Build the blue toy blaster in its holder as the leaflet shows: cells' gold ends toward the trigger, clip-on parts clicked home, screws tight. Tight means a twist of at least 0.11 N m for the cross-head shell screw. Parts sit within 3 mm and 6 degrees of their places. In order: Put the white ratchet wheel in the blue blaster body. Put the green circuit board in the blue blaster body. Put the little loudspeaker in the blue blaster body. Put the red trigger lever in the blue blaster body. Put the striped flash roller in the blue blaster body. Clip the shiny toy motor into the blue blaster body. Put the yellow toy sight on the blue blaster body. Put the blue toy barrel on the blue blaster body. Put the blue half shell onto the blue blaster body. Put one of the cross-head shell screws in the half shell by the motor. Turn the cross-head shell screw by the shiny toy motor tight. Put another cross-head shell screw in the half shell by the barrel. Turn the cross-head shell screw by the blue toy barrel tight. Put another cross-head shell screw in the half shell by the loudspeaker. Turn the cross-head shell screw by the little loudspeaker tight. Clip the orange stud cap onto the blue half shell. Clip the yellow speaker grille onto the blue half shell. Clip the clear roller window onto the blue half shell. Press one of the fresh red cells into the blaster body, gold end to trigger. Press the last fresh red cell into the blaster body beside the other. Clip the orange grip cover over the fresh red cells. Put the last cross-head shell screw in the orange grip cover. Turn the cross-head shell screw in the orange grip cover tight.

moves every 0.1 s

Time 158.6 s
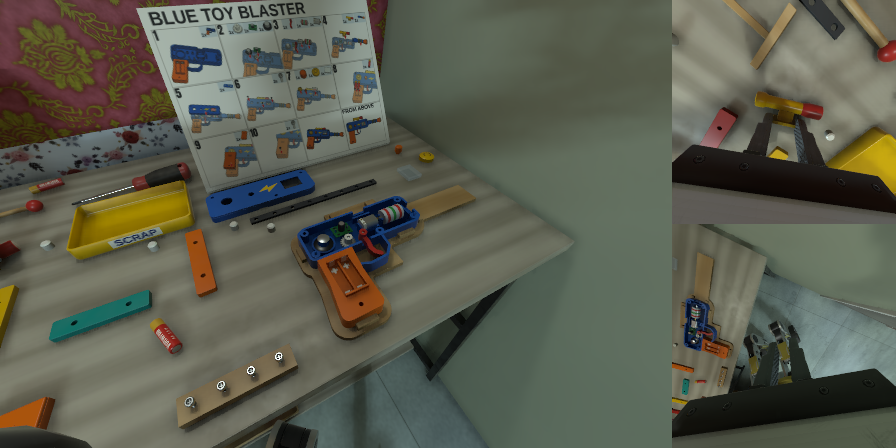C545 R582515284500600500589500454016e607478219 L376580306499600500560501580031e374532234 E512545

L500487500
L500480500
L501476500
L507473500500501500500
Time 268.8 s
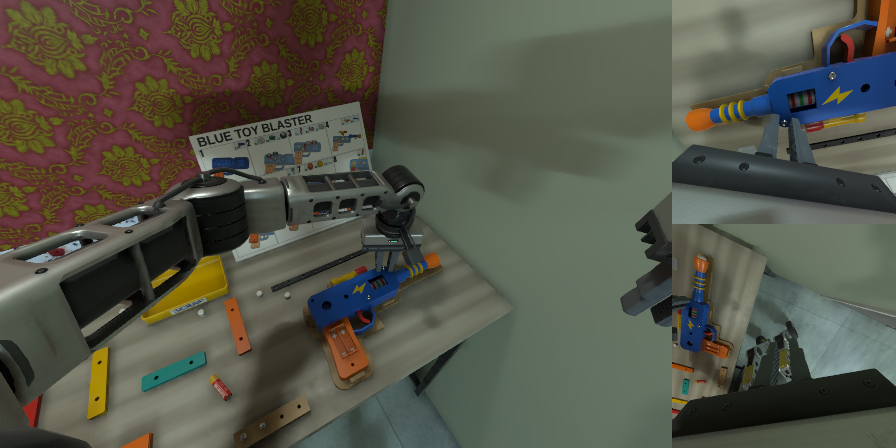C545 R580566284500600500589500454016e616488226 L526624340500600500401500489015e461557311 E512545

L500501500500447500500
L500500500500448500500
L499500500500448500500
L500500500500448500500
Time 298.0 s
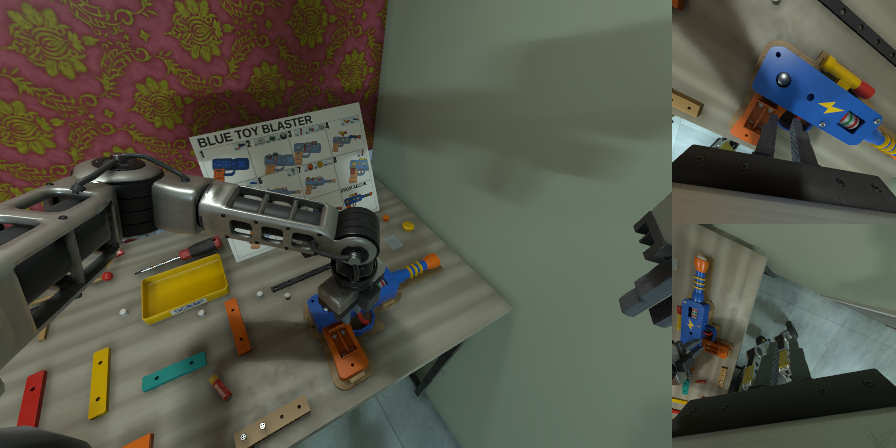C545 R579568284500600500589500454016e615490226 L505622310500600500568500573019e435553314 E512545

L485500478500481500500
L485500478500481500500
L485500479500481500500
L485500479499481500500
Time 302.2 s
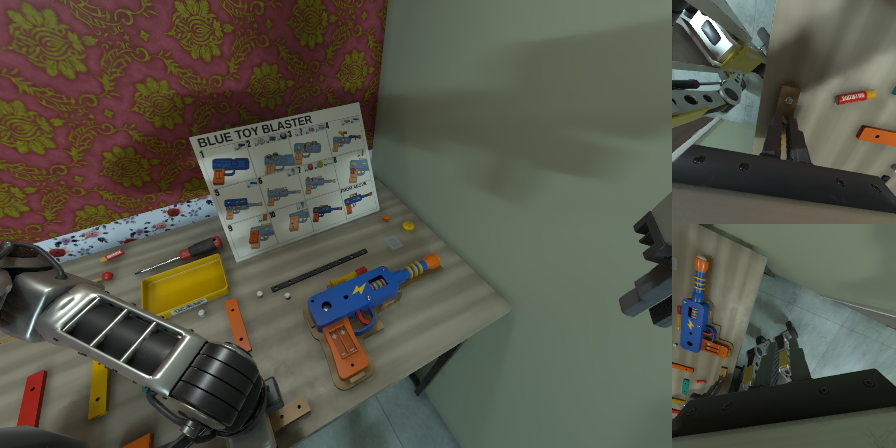C545 R579568284500600500589500454016e615490226 L470630269501600500454500589008e402567292 E512545

L500495500e502497505
L501496501500499500500e502499502
L503496503500498500500
L510493511500494500500
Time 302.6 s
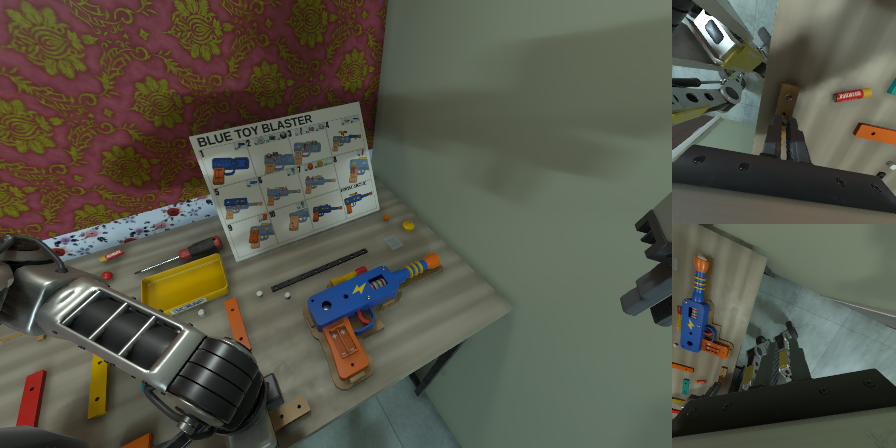C545 R580566284500600500589500454016e616488226 L472626270501600500453500588008e403565294 E512545

L516490518500489501500
L514491519500485501500
L509493517500482500500
L507493516500481499500
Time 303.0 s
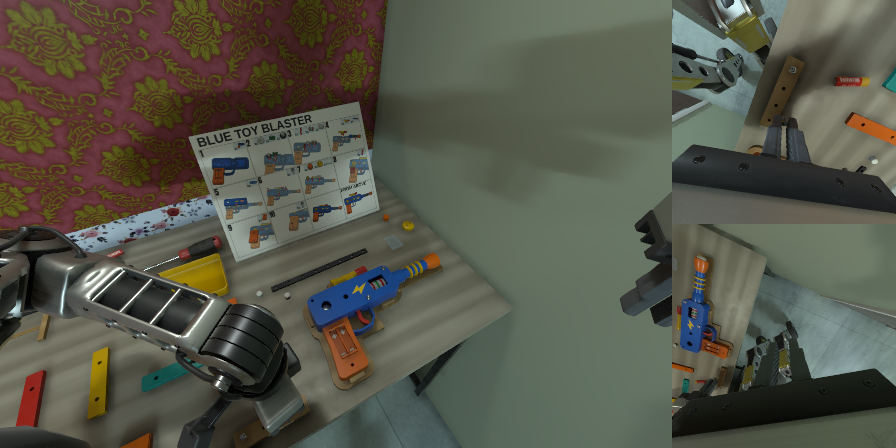C545 R580567284500600500589500454016e616488226 L477622278500600500435500576008e408565297 E512545

L507493516500482500500
L507493516500482500500
L507493516501482500500
L506493516501482500500
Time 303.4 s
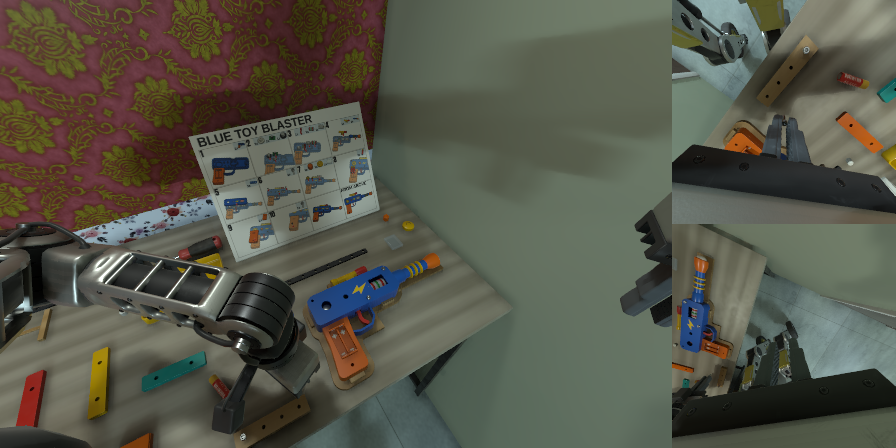C545 R579568284500600500589500454016e615490225 L479620285500600500417500555008e408566298 E512545

L506494516500482500500
L504496514500482500500
L503498513500481500500
L502500511500481500500
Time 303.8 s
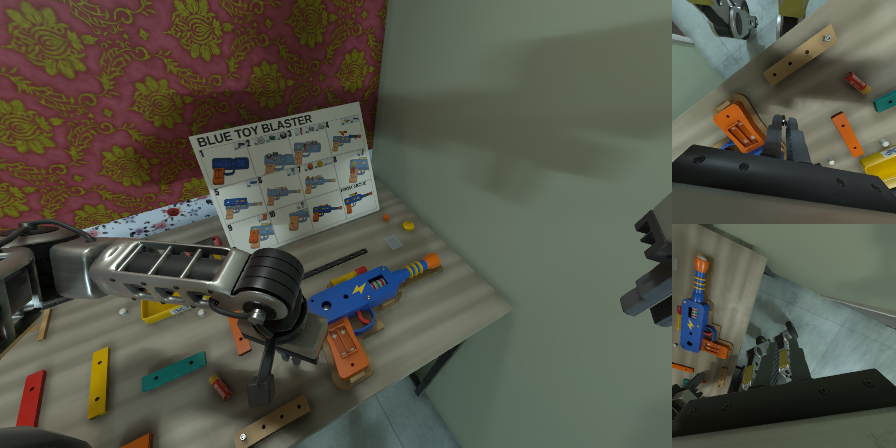C545 R579568284500600500589500454016e615490225 L482618291500600500404500529008e410567299 E512545

L502500511500482500500e501499501
L502499511500482500500
L502499512500482500500
L502500511500482500500
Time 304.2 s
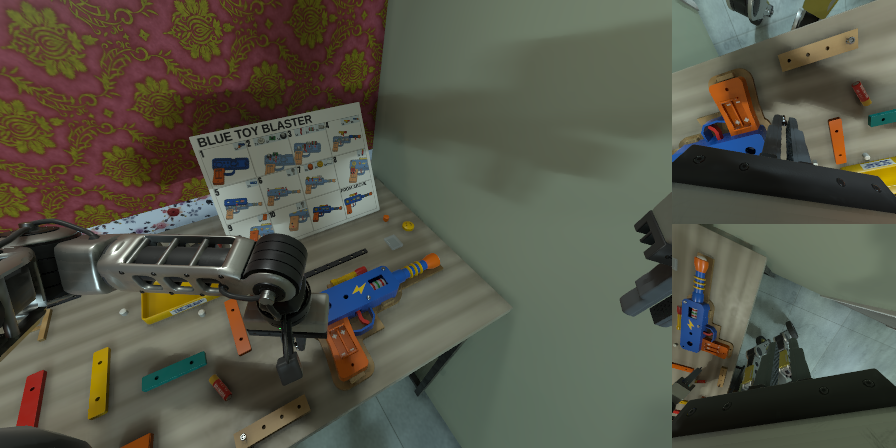C545 R579568284500600500589500454016e615490225 L482618296500600500400500501008e410567299 E512545

L502500511500482500500
L501500511500482500500
L501500512500482500500
L502500511501482500500
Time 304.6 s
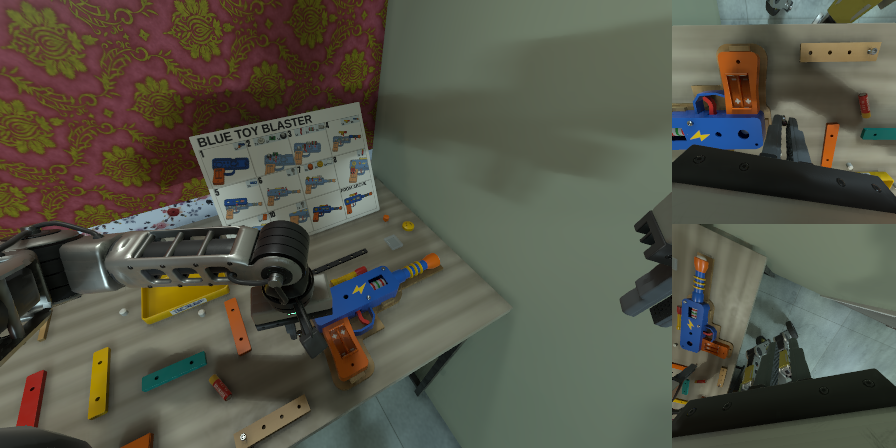C545 R579568284500600500589500454016e615490225 L483618301500600500404500474008e411568298 E512545

L502500511501481500500
L502499511500481500500
L502499511500482500500
L502499511500482500500
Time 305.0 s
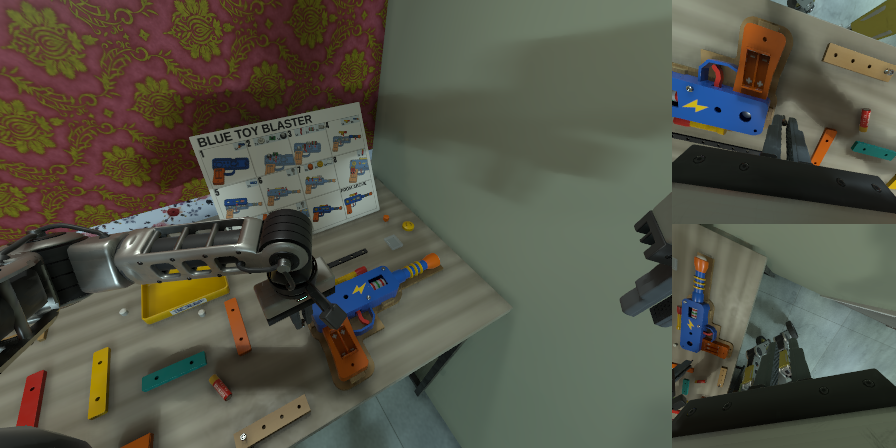C545 R579568284500600500589500454016e615490225 L484618306500600500415500447008e412569298 E512545

L502500511500482500500
L502500511500482500500
L502500511500482500500
L502500511500482500500
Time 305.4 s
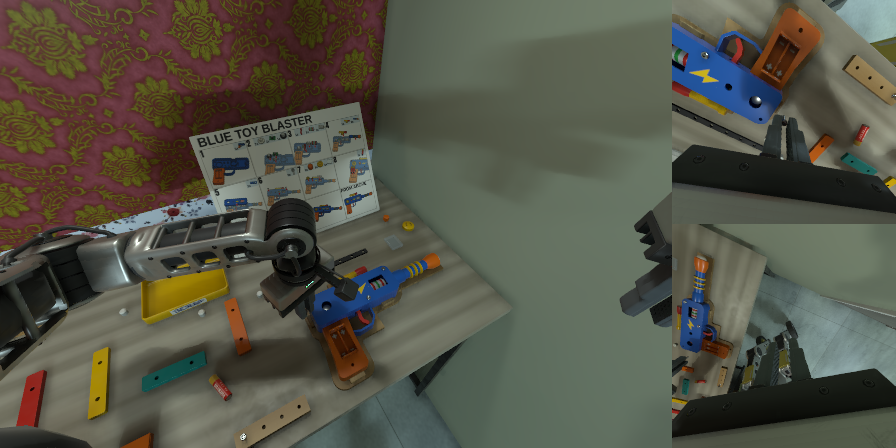C545 R579568284500600500589500454016e615490225 L485618311500600500433500426008e414571298 E512545

L502499511500482500500
L502499511500482500500
L503500511501482500500
L503504511501481500500
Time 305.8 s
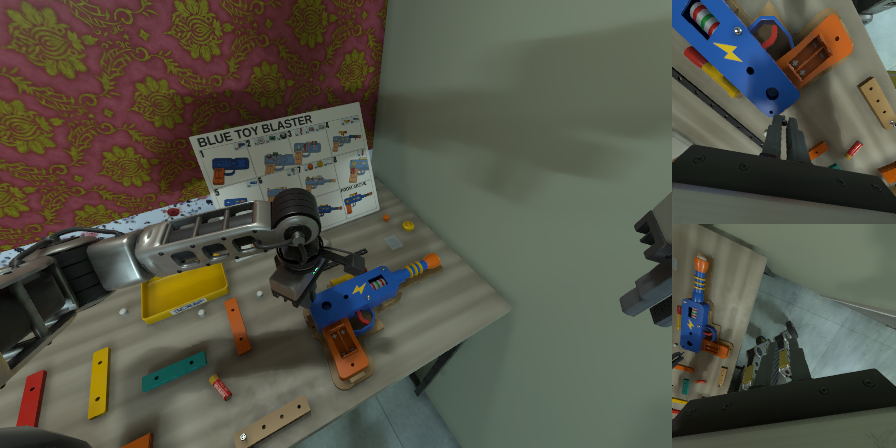C545 R579568284500600500589500454016e615490225 L486618316500600500456500410008e416572299 E512545

L503508511500482500500
L502508510500487500500
L501505507500491500500
Le500498502
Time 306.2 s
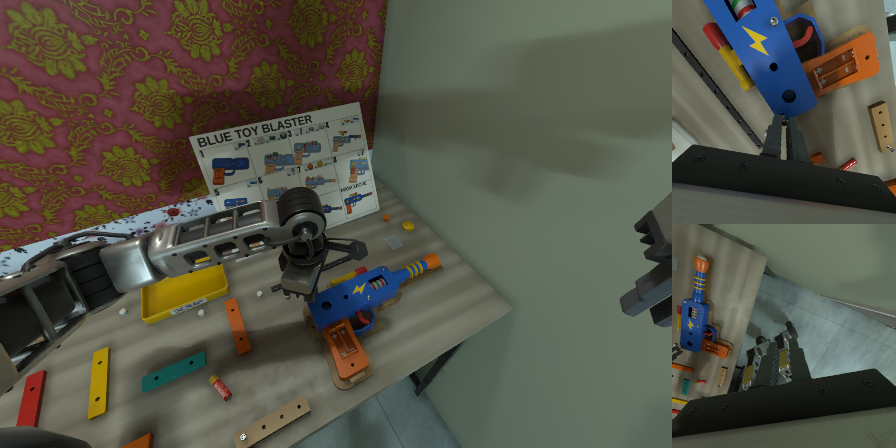C545 R579568284500600500589500454016e615490225 L487621320500600500476500403008e418574298 E512545

hold
L500500500
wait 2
L500501500
hold
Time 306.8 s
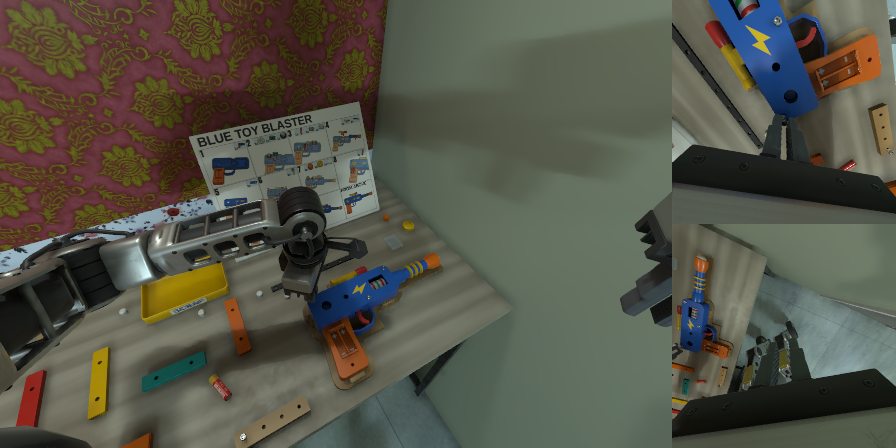C545 R580566284500600500589500454016e616488226 L488620320500600500477500403008e419572299 E512545

L500502500
L500503500
L500503500
L501502500
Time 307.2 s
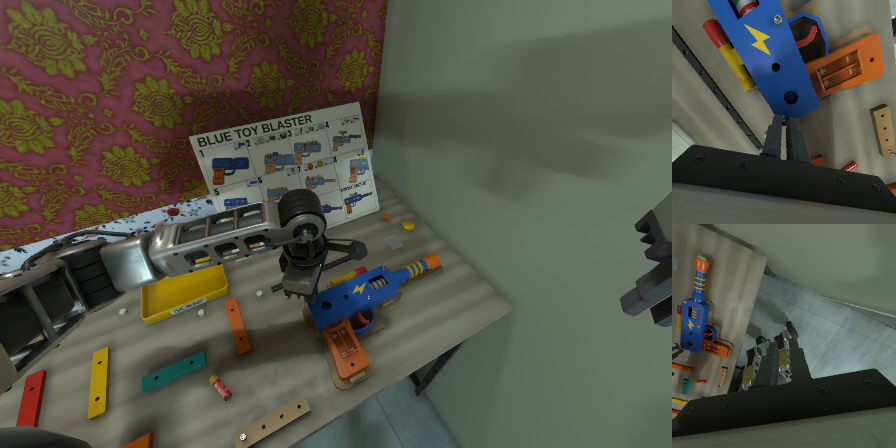C545 R580566284500600500589500454016e616488226 L488621320500600500477500403008e419572299 E512545

hold
L500501500
hold
hold
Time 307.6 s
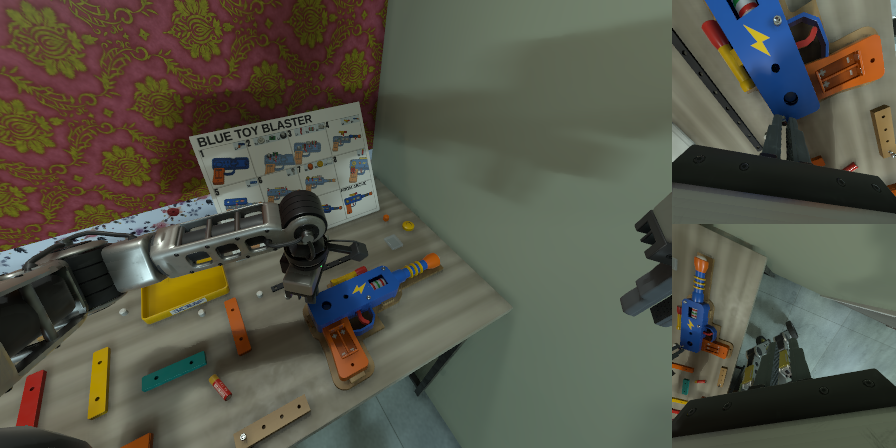C545 R580566284500600500589500454016e616488226 L488621320500600500477500403008e419572299 E512545

hold
L500501500
L500502500
L500503500
L500503500
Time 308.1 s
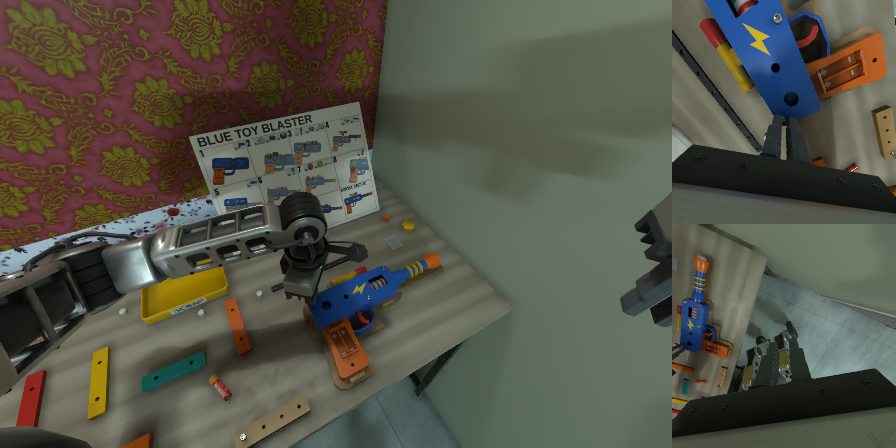C545 R580567284500600500589500454016e616488226 L488622320500600500477500403008e419572298 E512545

L500503500
L500503500
L500503500
L500503500
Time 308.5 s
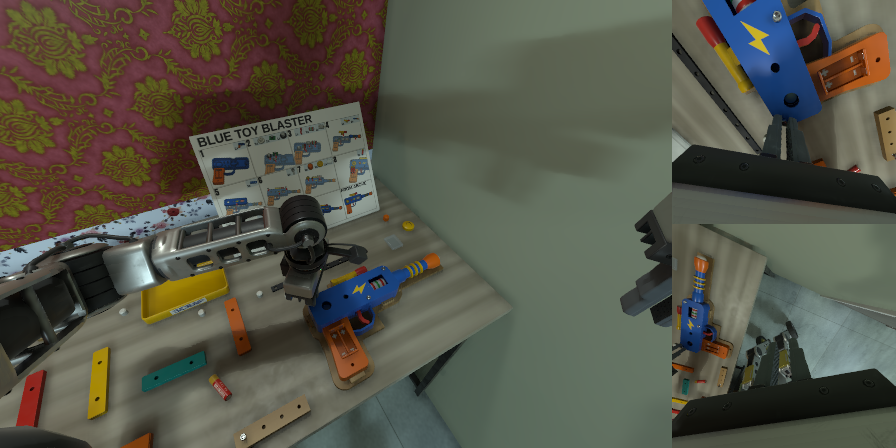C545 R580567284500600500589500454016e616488226 L488623320500600500477500403008e419573298 E512545

L500502500
L500501500
hold
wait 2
L500501500500522500500
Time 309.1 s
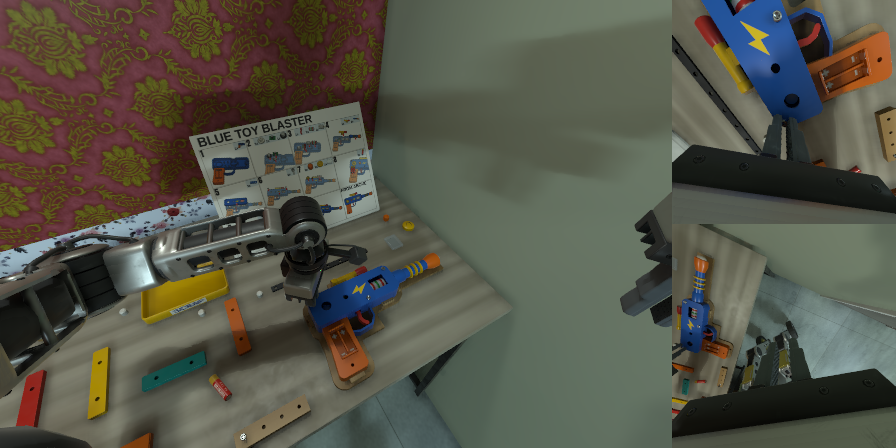C545 R580566284500600500589500454016e616488226 L488624320500600500473500404008e419573298 E512545

L500501500500544500500
L500501500500551500500
L500501501500552500500
L500501500500553500500
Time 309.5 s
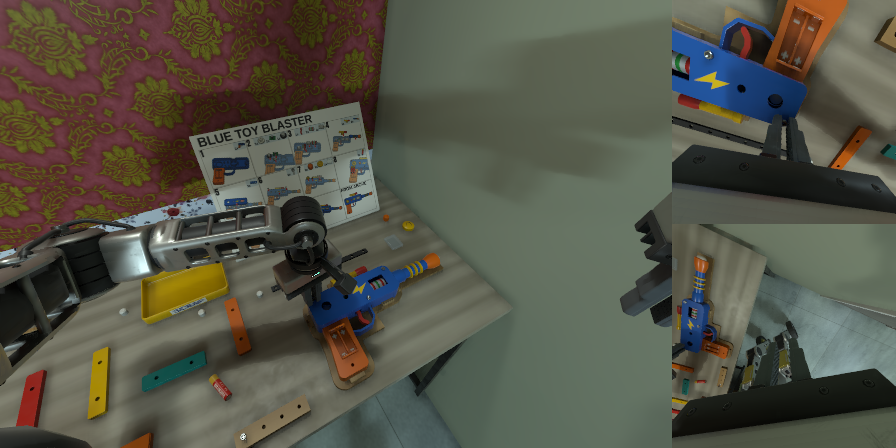C545 R579568284500600500589500454016e615490226 L487625320500600500413500451008e418570301 E512545

L500501500500552500500
L500501500500552500500
L500501500500552500500
L500501500500553500500
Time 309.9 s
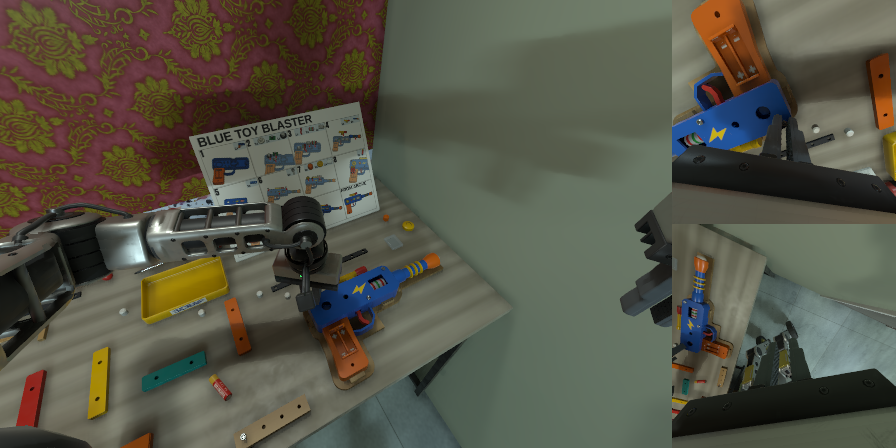C545 R579568284500600500589500454016e615490226 L487625320500600500404500528008e417565303 E512545

L500501500500553500500
L500501500500552500500
L499501500500552500500
L500501500500552500500
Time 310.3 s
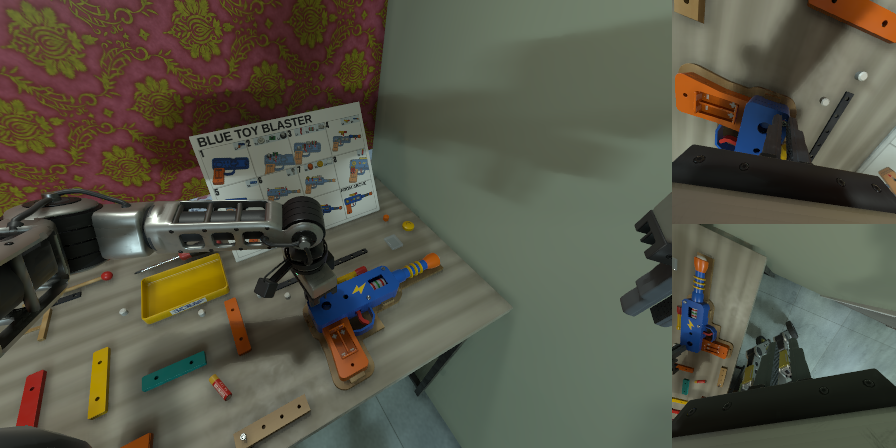C545 R579568284500600500589500454016e615490226 L487625320500600500453500588008e417561306 E512545

L500501500500552500500
L500501500500553500500e502488506
L500501500500553500500
L500501500500552500500
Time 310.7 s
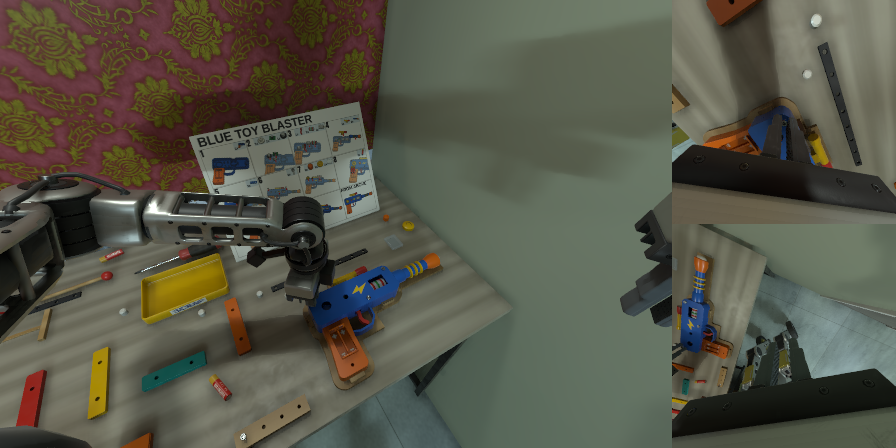C545 R579568284500600500589500454016e615490226 L487625320500600500531500595008e417556308 E512545

L500501500500552500500
L500501500500552500500
L500501500500553500500
L500501500500553500500
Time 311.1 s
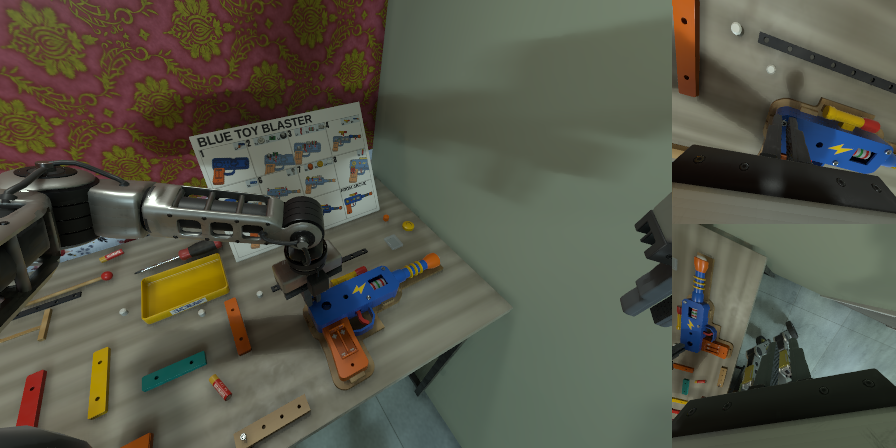C545 R579568284500600500589500454016e615490226 L487625320501600500590500544008e418553309 E512545

L500502500500552501500
L500502500500552501500
L500501500500552500500
L500501500500553500500
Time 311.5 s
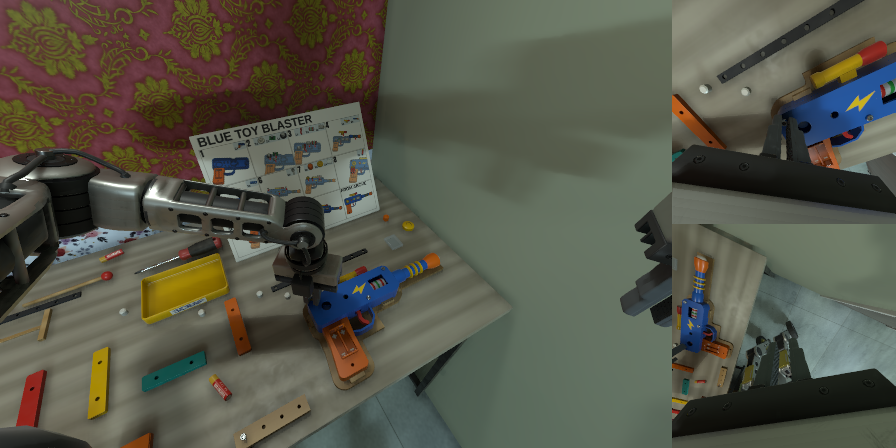C545 R579568284500600500589500454016e615490226 L487625320500600500595500468008e419550311 E512545

L500501500500553500500
L500501500500552500500
L500501500500549500500
L500501500500530500500
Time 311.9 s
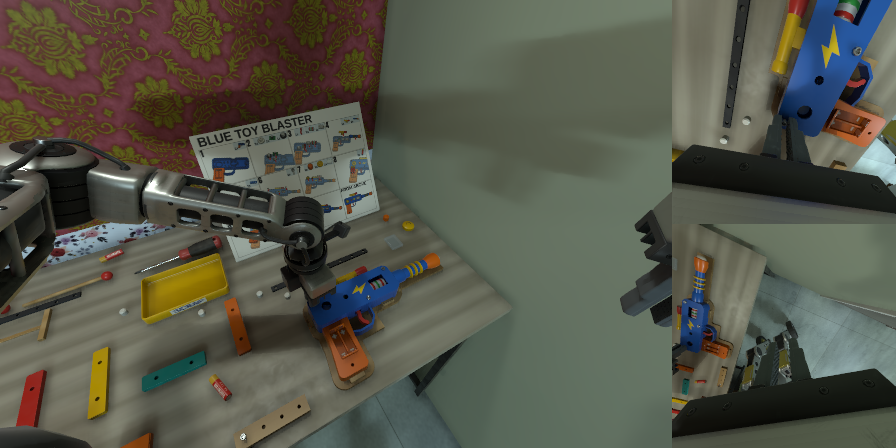C545 R579568284500600500589500454016e615490226 L487625320500600500548500412008e419547312 E512545

L500501500500510500500
hold
hold
L500501500500500500514
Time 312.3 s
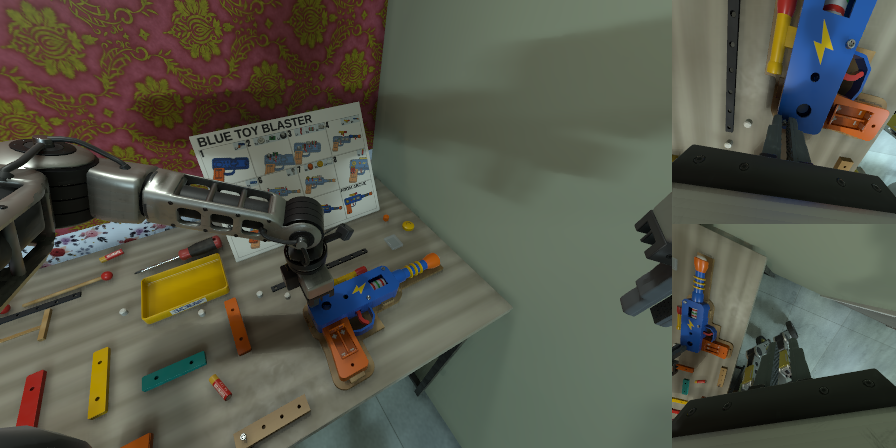C545 R579568284500600500589500454016e615490225 L487625320500600500545500411009e419546312 E512545

L500501500500500500506
L501500500500500500496
hold
L500499500500499500497
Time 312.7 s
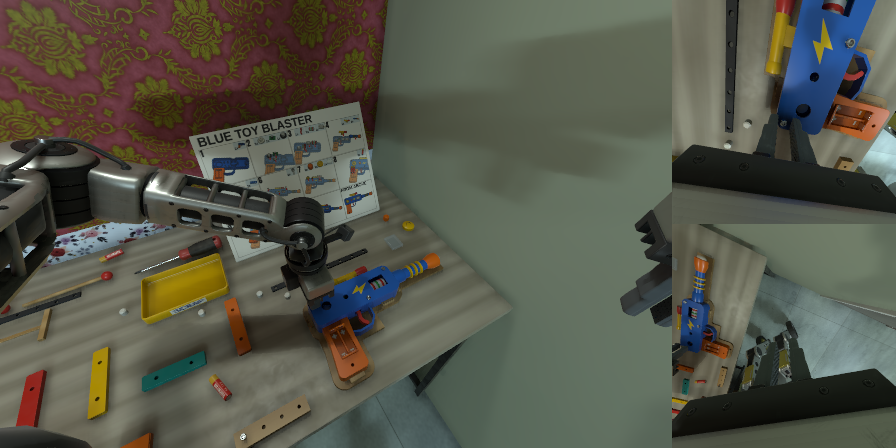C545 R580566284500600500589500454016e616488226 L488624320500600500545500411017e420545312 E512545

hold
L500500500500496500500e501497501
L500500500500478500500
L500500500500459500500
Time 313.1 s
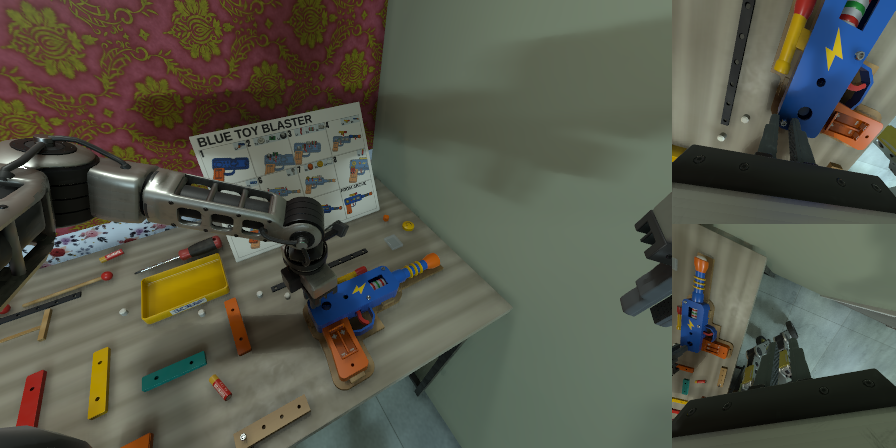C545 R579568284500600500589500454016e615490225 L487625320500600500564500424015e419546312 E512545

L500500500500450500500
L500500500500448500500
L500500500500447500500
L500500500500447500500
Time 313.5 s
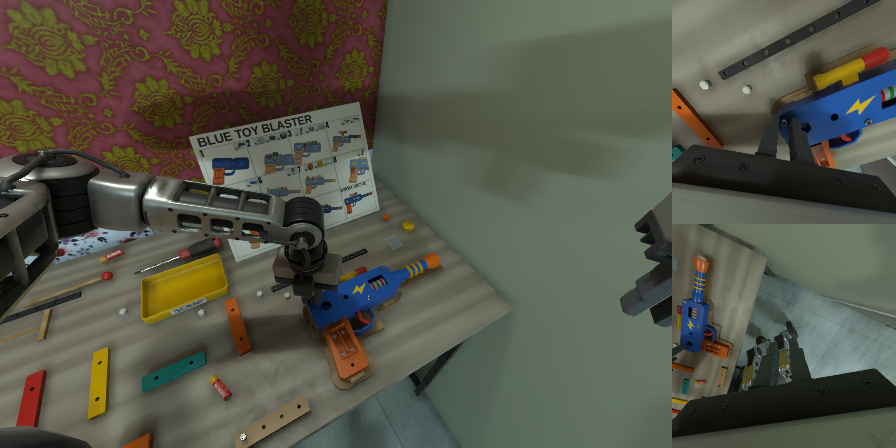C545 R579568284500600500589500454016e615490225 L487625320500600500600500492015e418550310 E512545

L500500500500448500500
L500500500500448500500
L500500501500447500500
L500500500500447500500
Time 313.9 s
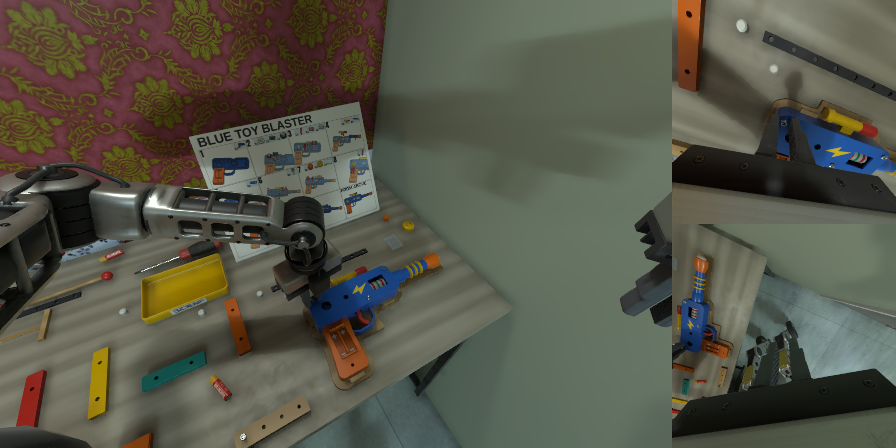C545 R579568284500600500589500454016e615490225 L487625320500600500575500566015e418554309 E512545

L500500500500448500500
L500501500500448500500e499505497
L500501501500448500500
L500500500500448500500
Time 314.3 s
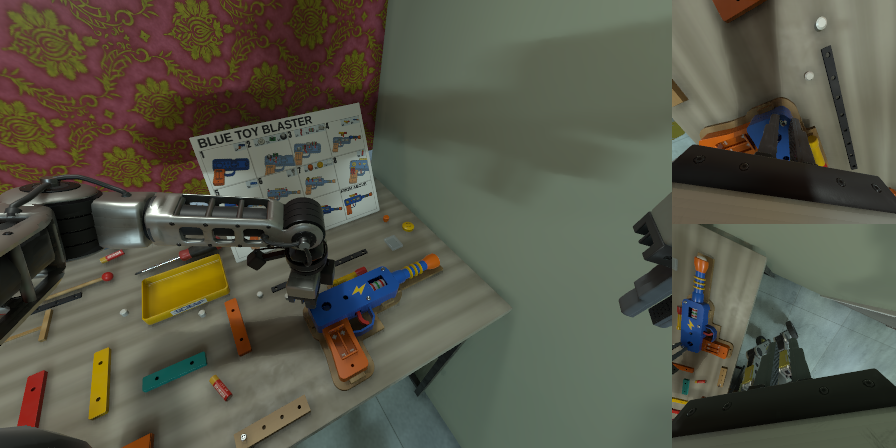C545 R579568284500600500589500454016e615490226 L487626320500600500505500600015e417557308 E512545

L500500500500447500500
L500500500500447500500
L500500500500448500500
L500500500500448500500
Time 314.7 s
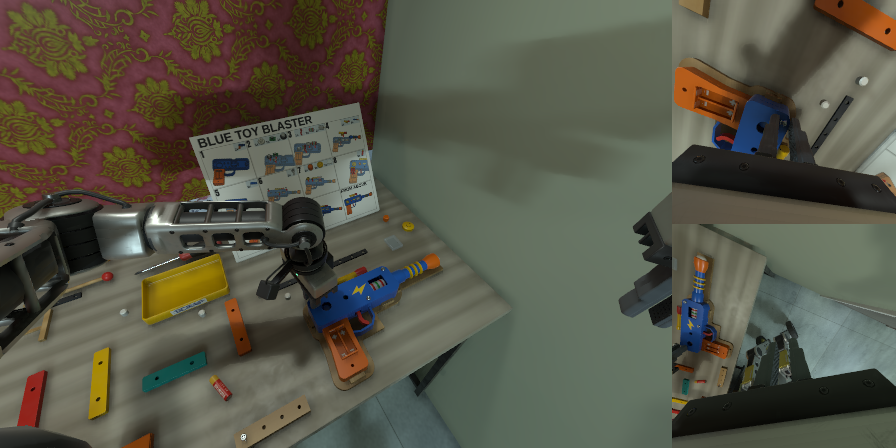C545 R579568284500600500589500454016e615490226 L487626320500600500432500573015e417561305 E512545

L501500500500448500500
L500500500500448501500
L500500500500448501500
L500500500500447500500
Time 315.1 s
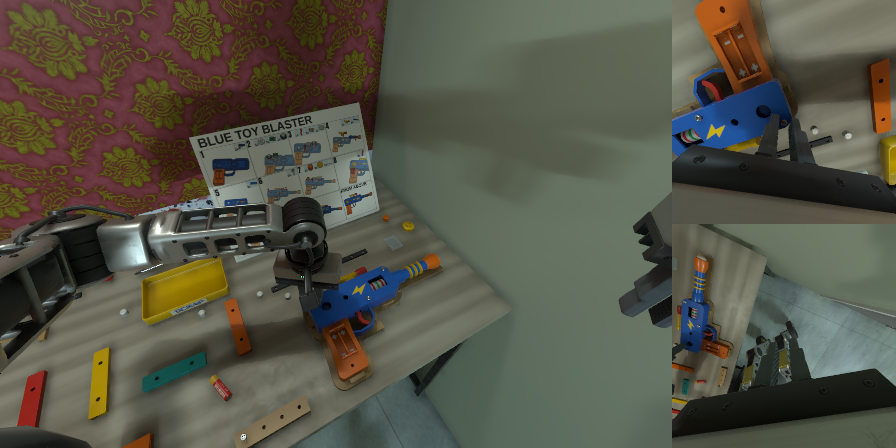C545 R579568284500600500589500454016e615490226 L487626320500600500400500503015e417566303 E512545

L500500500500447500500
L500500500500448500500e501508496
L500500500500448500500
L500500500500448500500
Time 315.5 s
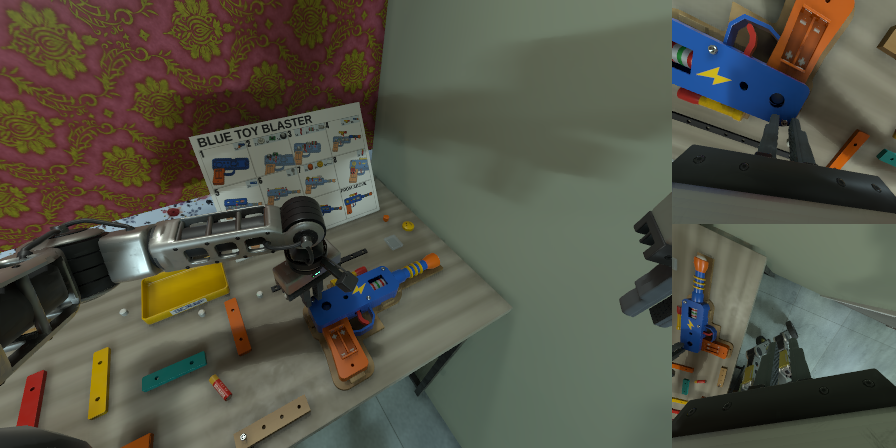C545 R579568284500600500589500454016e615490226 L487625320500600500428500430015e417570301 E512545

L500500500500448500500
L500500500500451501500
L500500500500470501500
L500501500500490500500
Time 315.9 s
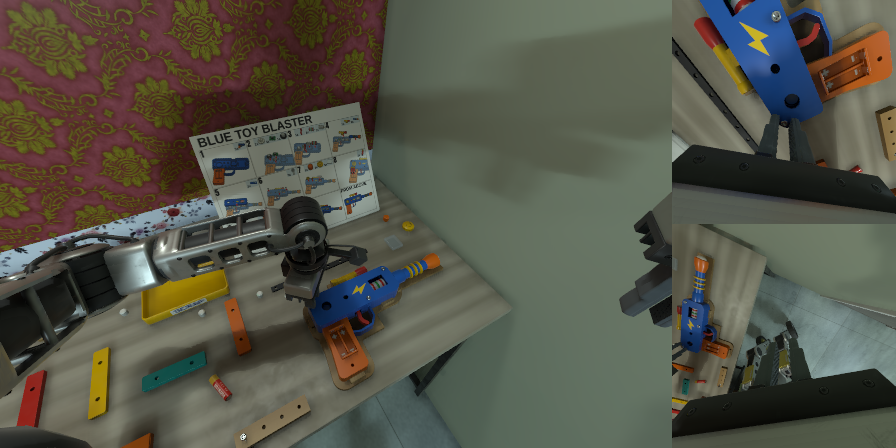C545 R579568284500600500589500454016e615490226 L487626320500600500477500403015e419574298 E512545

hold
L500500500500500500500
hold
L500500500500500500496
hold
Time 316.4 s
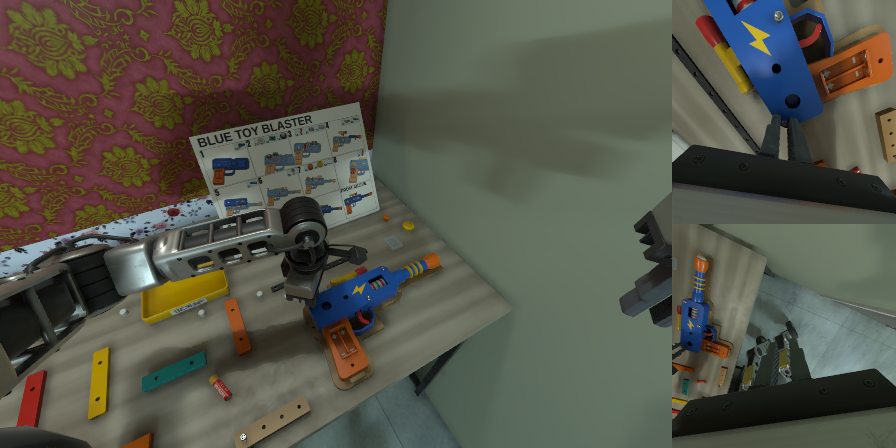C545 R579568284500600500589500454016e615490226 L487626320500600500477500403011e419574298 E512545

L500500500500500500497
hold
L500500500500500500497
hold
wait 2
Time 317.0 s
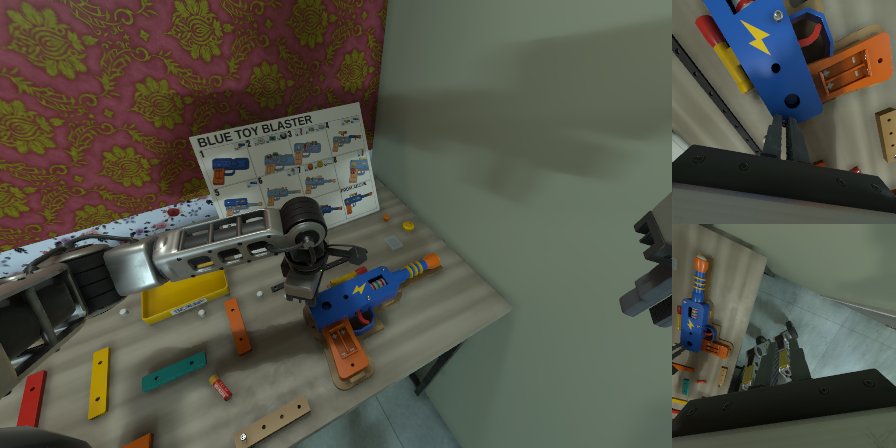C545 R579568284500600500589500454016e615490226 L487626320500600500477500403008e418574298 E512545

L500501500500504500500
L500501500500522500500
L500501500500542500500
L500501500500551500500
